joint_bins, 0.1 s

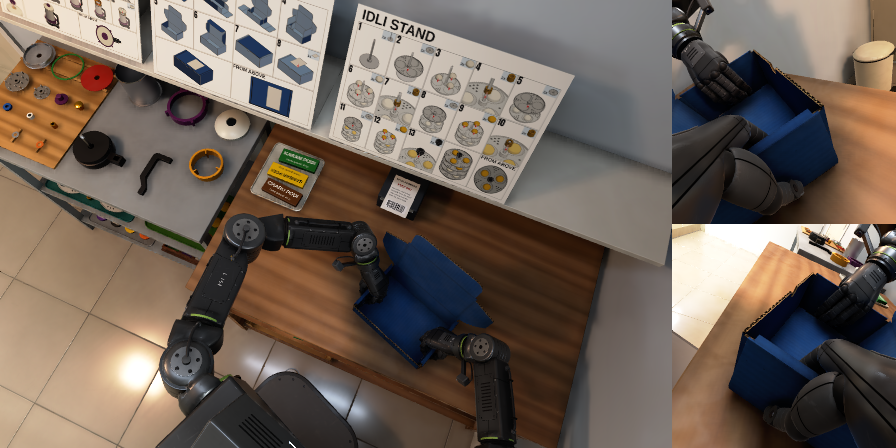R joints 66 34 -83 73 112 -72 -60, 492 -113 826, -27 -5 -96, -8 100 -3, 5, tips 15 30 104, 17 48 105, 4 48 104, -11 50 101, -23 52 91. L joints 73 36 -96 76 121 -63 -59, 485 107 825, -28 3 -96, 2 100 2, 5, tips 15 -32 104, 18 -49 105, 4 -49 105, -10 -49 101, -23 -48 92. Torso joints 710. Base. Camera 223 -40 2122, 25 26 -93, 71 -71 0

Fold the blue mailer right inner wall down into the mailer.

127 127 128 126 128 128 127 0 128 127 128 128 128 128 128 128 128 128 128 128 128 128 128 127 127 128 127 128 128 127 1 128 130 129 128 128 128 128 128 128 128 128 128 128 128 128 128 128 128 128
